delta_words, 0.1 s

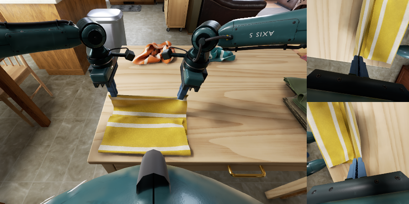R 96 365 362, -17 99 1, 6 0 100, 3. L -141 368 377, 8 100 -1, -6 -1 -100, 3. Base. Head 0 48. Camera 1283, 0 74 67, 100 0 0

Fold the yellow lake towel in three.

R left 1 up 11 near 13 tipaway 0 open 2 L left 1 up 11 near 14 tipaway 0 close 3 B500500500 E500500
